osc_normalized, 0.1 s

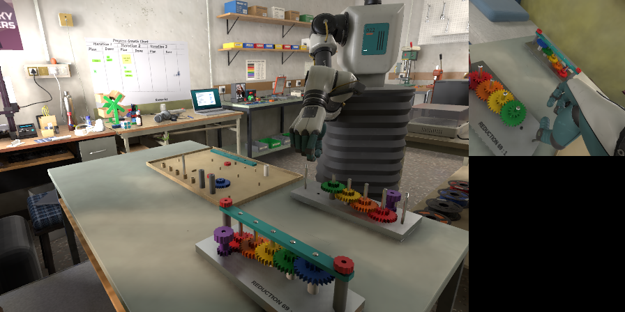R 577 -259 934, 6 6 -100, 92 -39 3, 11, tips 17 28 106, 18 65 108, 6 44 74, -10 40 66, -21 39 59. Base. Camera 1265 -348 1160, -94 -16 -30, -16 99 -3

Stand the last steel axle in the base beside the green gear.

[-0.030, -0.121, -0.003, 0.002, 0.007, -0.068, 0.82, 0.007, -0.011, 0.006, -0.006, 0.022, 0.006, 0.000, 0.000, 0.025, 0.000, 0.000, 0.012, 0.000, 0.000, 0.019, 0.000, 0.000, 0.000]
